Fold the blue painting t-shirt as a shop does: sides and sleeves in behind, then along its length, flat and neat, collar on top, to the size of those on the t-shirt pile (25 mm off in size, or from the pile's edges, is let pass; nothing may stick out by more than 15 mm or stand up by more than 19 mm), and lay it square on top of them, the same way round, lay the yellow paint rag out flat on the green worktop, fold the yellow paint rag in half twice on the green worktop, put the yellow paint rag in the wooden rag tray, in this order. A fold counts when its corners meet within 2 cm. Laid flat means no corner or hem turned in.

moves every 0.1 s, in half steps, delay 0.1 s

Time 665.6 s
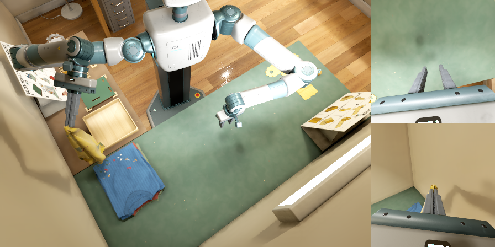C569 R400708325481547414402500522002e341715402 L556813368500600500410500457040e634742402

hold
hold
hold
hold
hold
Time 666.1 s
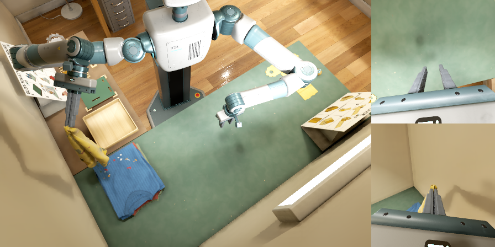C569 R400708325481547414402500522002e341715402 L556813368500600500410500457040e634742402

hold
hold
hold
hold
hold
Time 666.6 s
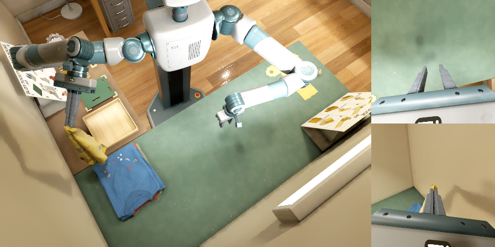C569 R400708325481547414402500522002e341715402 L556813368500600500410500457040e634742402

hold
hold
hold
hold
hold
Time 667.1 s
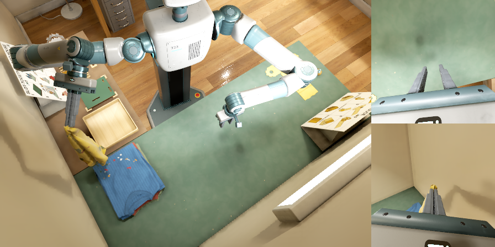C569 R400708325481547414402500522002e341715402 L556813368500600500410500457040e634742402

hold
hold
hold
hold
hold
